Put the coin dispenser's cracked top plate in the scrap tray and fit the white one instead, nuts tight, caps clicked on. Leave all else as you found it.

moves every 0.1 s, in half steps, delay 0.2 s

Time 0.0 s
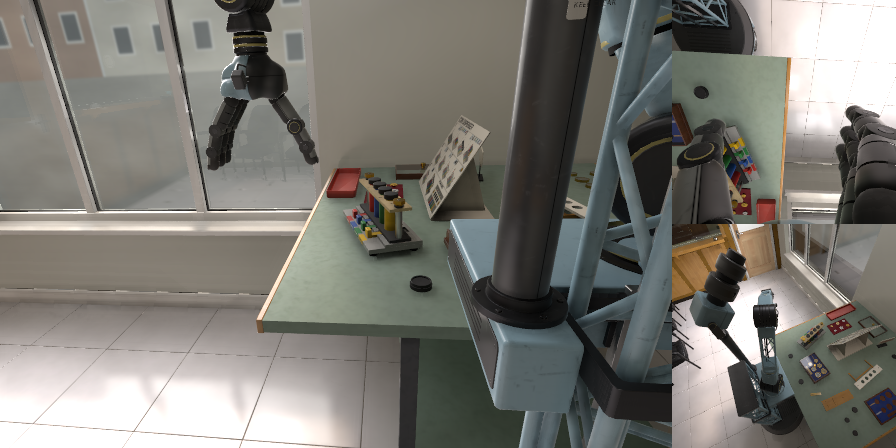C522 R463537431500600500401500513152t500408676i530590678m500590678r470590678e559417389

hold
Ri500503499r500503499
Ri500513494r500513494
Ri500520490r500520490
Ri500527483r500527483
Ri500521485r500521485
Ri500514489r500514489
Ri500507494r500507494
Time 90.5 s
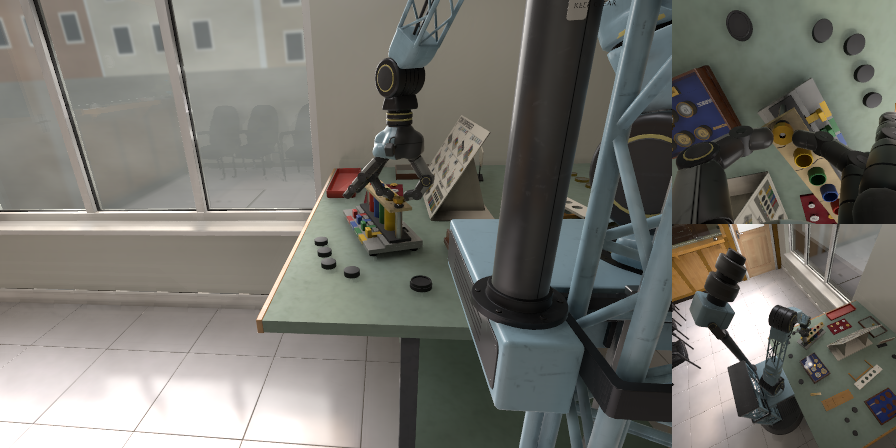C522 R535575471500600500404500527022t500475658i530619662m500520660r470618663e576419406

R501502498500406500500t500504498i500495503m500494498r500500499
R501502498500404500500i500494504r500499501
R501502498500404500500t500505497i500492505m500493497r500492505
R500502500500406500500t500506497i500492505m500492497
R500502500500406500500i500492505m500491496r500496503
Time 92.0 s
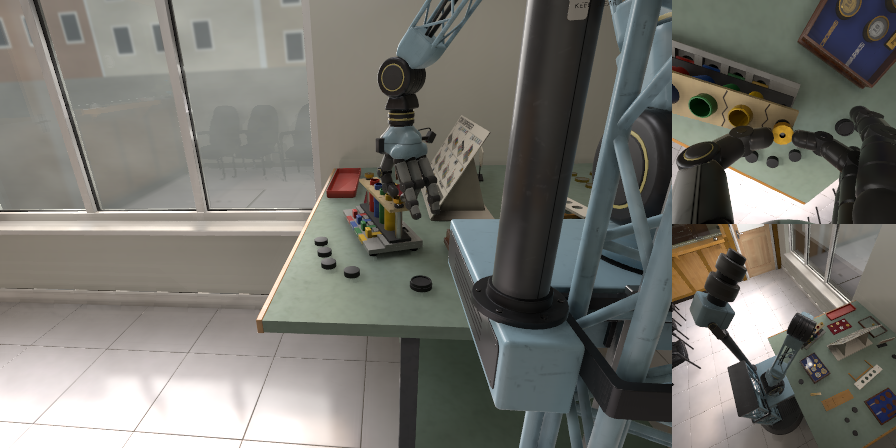C522 R535575470501600500544500410021t500475658i530594676m500520660r470603673e596422417

hold
hold
hold
Rr500506496
R500500500500504500500t500503498m500496498r500502499
R498500499500514500500t500499500m500499500r500501500
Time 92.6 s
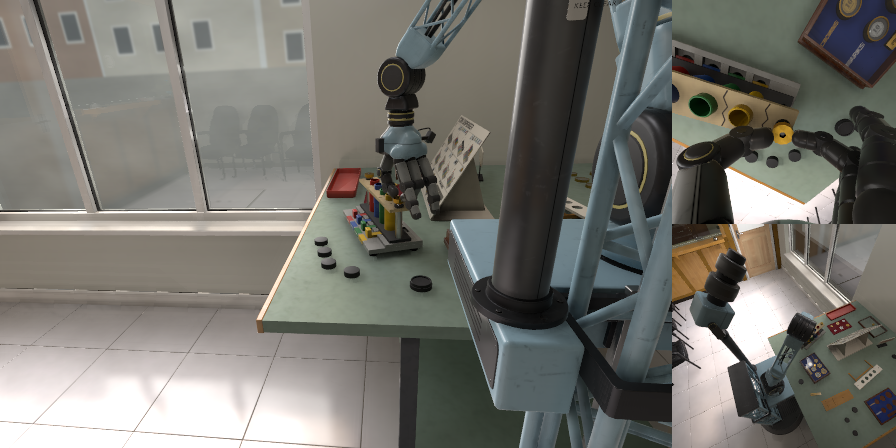C522 R535575470501600500544500410021t500475658i530594676m500520660r470604673e596422418

R498500499500546500500m500501500
R498500499500580500500t500499500r500499500
R498500499500594500500t500498500m500502500r500499501
R498500499500596500500t500498500i500504498m500503500r500501500
R500500500500596500500t500496500m500504500r500500501
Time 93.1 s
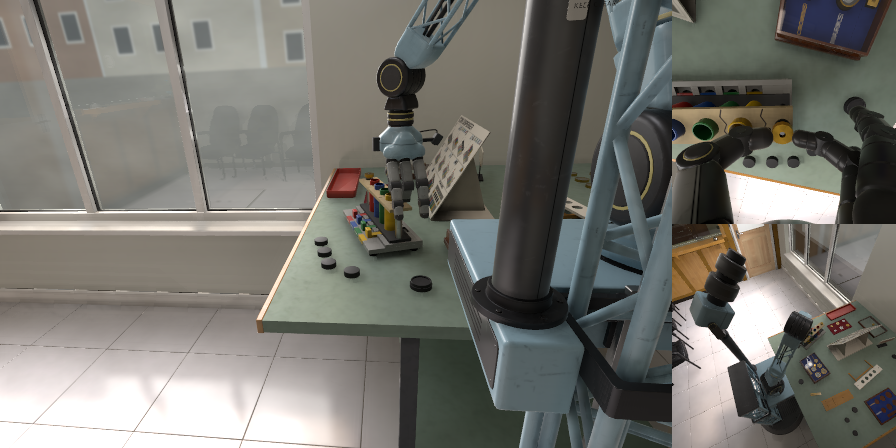C522 R535575470500600499493499400023t500474658i530594676m500521660r470603673e591421415

R500498500501594498500r500502499
R498498499501594498500t500498500i500506497r500506496
R498500499500594500500t500501500i500514492m500501500r500513491
R501502503500594500500t500501500i500516490m500501500r500510493
R501500503500594500500i500515490r500509493
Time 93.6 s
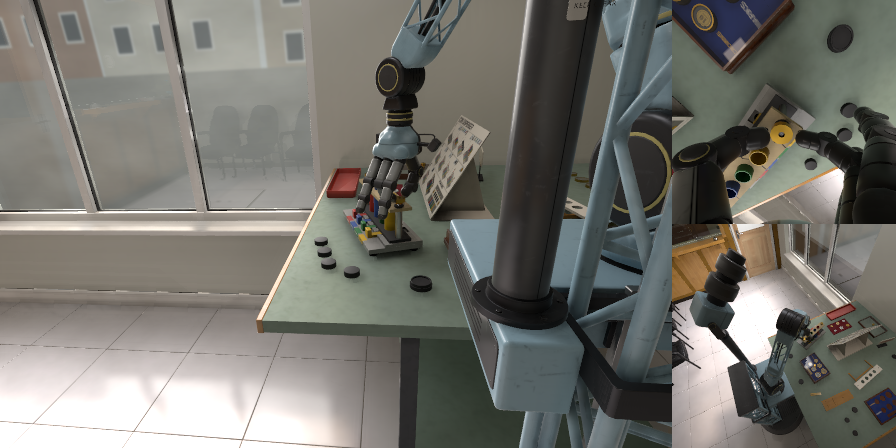C522 R535575470500600500417500445030t500471658i530603672m500525660r470610669e583419410

R499500502500594500500i500511492r500507494
R500500500500592500500i500508494r500508493
R502500501500590500500i500506496r500509492
R502500501500586500500i500504497
R500498500500558500500i500503498r500505496
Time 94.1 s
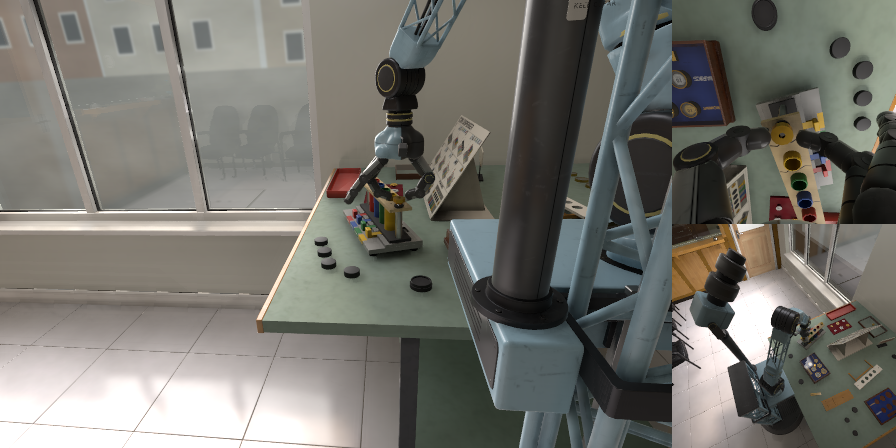C522 R535575471499600500405500530030t500472658i530622659m500525660r470620661e576419407

R500500500500522500500r500505496
R502500501r500503497
Rr500501499
Rt500501500m500499500
Rt500505500m500496500
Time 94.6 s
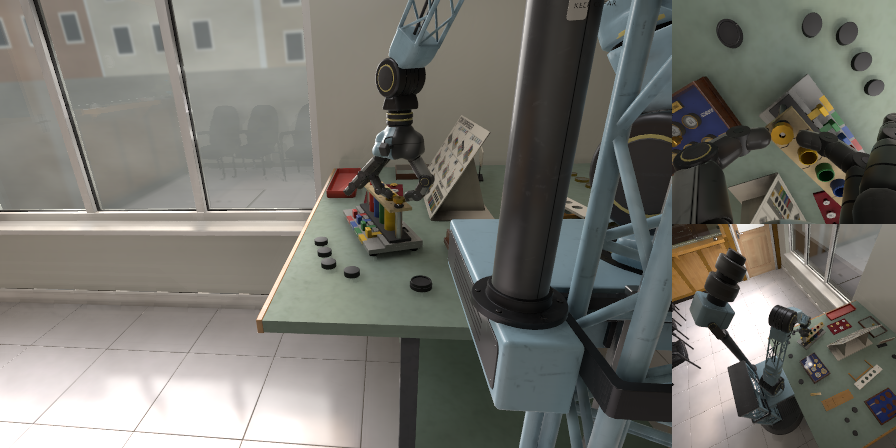C522 R535575471499600500416500554030t500472658i530625657m500525660r470623659e575419406

R501502498500498500500m500495500
Rt500504500m500495500
R500500500500496500500t500498500m500495500
Rt500500499m500498499r500501499
R500500500500494500500t500502499i500497502m500496498r500499501
R501500498500468500500i500495504r500497503e500500500
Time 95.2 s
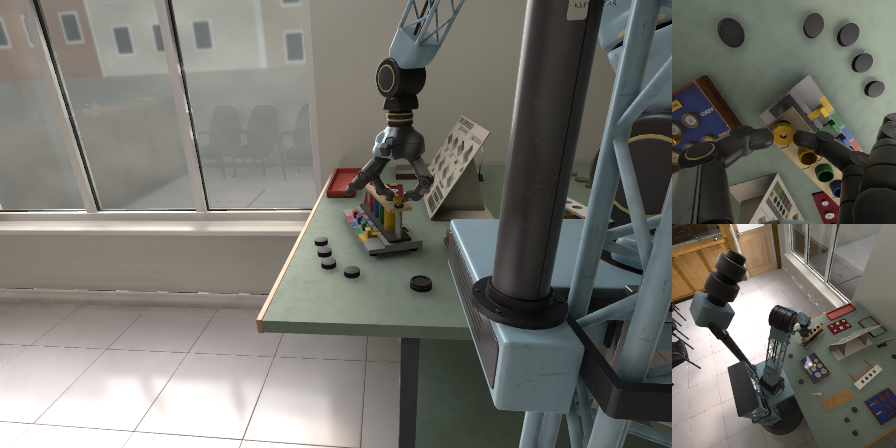C522 R535575471499600500415499552022t500475658i530625657m500520660r470623658e575419406

R501500498500436500500t500504499i500494505m500496498r500496503
R501500498500418500500i500492506r500496503
R500502500500416500500i500492506m500495498r500496503
R500500500500442500500t500504498i500493505m500494498r500493505
R500498500t500505498i500492505m500493498r500492506
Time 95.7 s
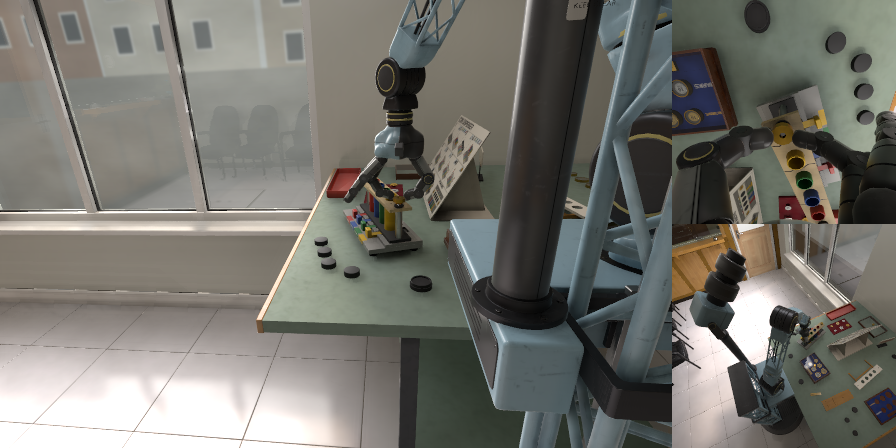C522 R535575471500600500400500505022t500475658i530616664m500521660r470618663e578419407

R500496500i500492505m500492497r500492505
R500494500500500500500t500506497i500492505m500491496r500493505
R500494500t500507497i500492505m500490496r500493504
Ri500493504m500490495r500493504
hold
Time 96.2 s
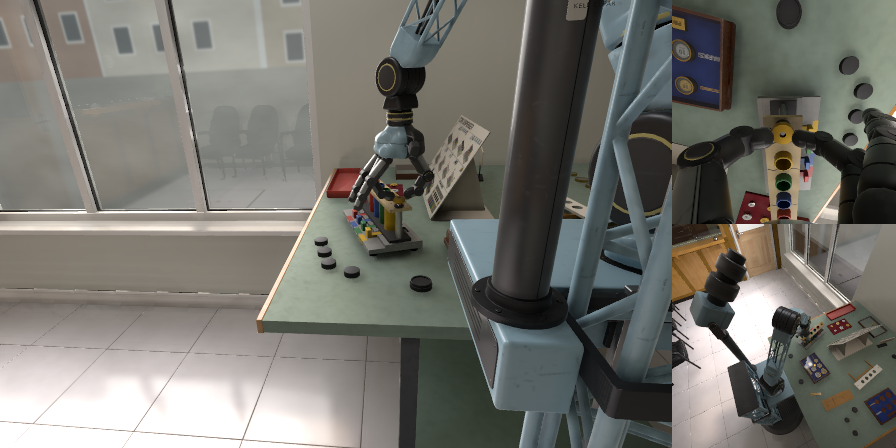C522 R535575471500600499401500487021t500476658i530605671m500520660r470607670e579419408

Rt500508496i500496502m500489495r500495503
R500498500i500496501r500495502
R500484500
R498468499i500498501r500497501
R478462491i500499501r500497501
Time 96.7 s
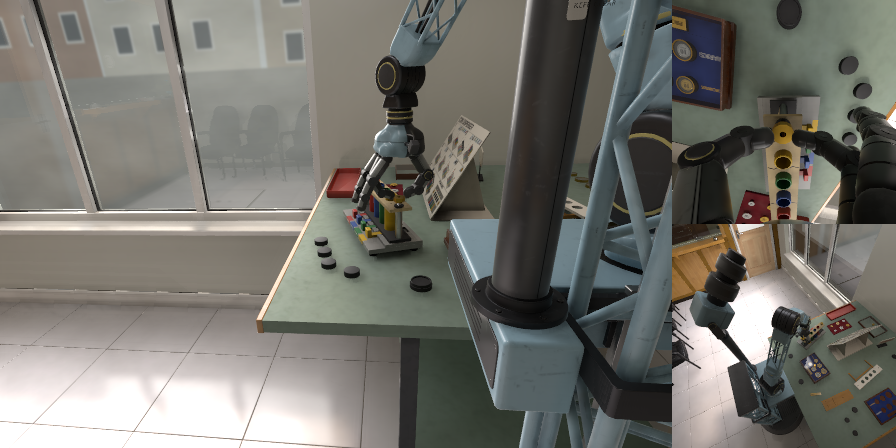C522 R535574471500600499401500488020t500476658i530596675m500520661r470598675e580418406

R448470481500498500500
R423488472
R409506468500496500500
R404522468500496500500
R405534471500496500500
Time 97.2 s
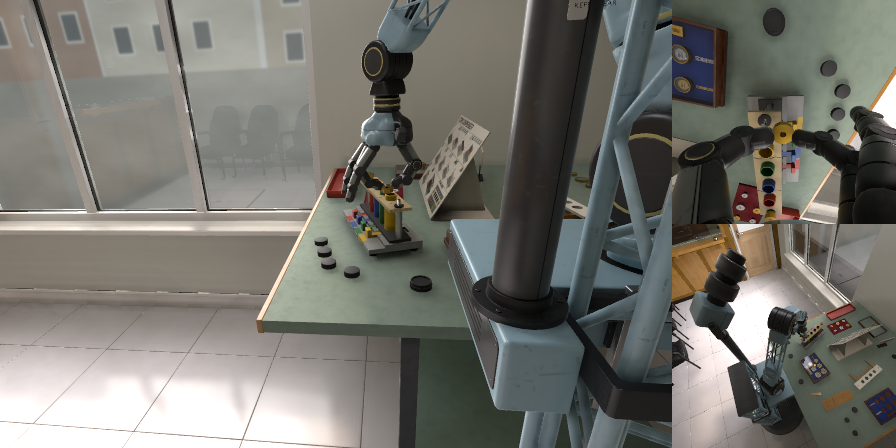C522 R519568465500600500401500486020t500476658i530595676m500520661r470595676e575417403

R411546472500496500500
R417556471
R426564475501496503500
R438568478
R459566486
